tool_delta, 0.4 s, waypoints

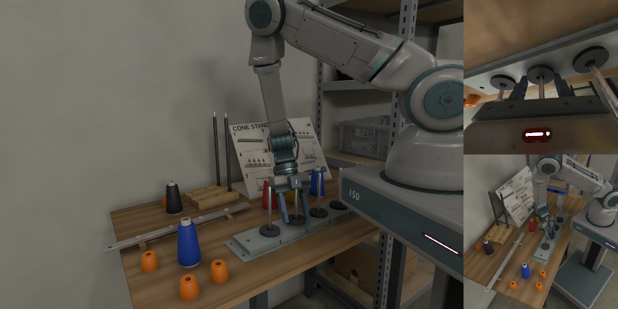R 166 351 673, 11 90 -41, 97 0 26, 55. Base. Camera 392, -1 23 97, 100 5 0

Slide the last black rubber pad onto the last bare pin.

R501501502500500501490 B500500500
